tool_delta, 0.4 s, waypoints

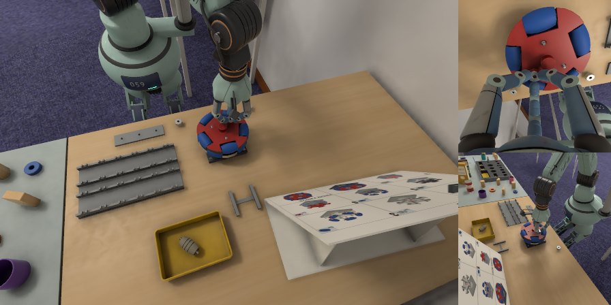R 16 474 394, 0 100 1, -89 0 46, 14, tips 0 -15 146, 12 8 147, -14 7 147. Base. Camera 572, 2 86 50, 100 -3 0

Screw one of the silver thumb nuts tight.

R500500497499501413503t500499500i501500500m499500499 B500500500
